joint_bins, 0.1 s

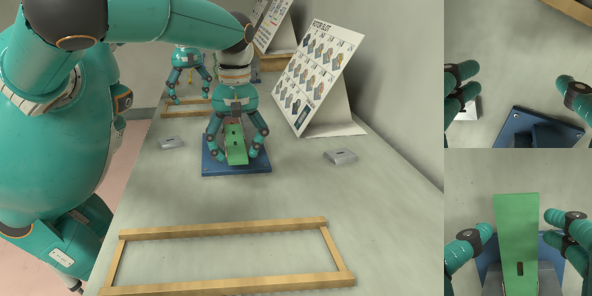R joints -31 127 57 115 -68 75 53, 416 -299 82, 0 1 -100, -99 11 0, 48, tips 0 -33 146, 12 32 147, -12 32 147. L joints 123 60 -78 131 -74 83 110, 347 83 93, 0 0 -100, 97 24 0, 72, tips 0 46 145, 12 -44 147, -12 -44 147. Torso joints 402. Base. Camera 305 -941 401, 11 90 -43, 99 -15 -5

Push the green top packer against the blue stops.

130 122 126 128 126 131 123 98 128 128 128 128 128 128 128 128 128 128 128 128 128 128 128 128 147 128 128 128 128 128 128 128 128 128 128 128 128 128
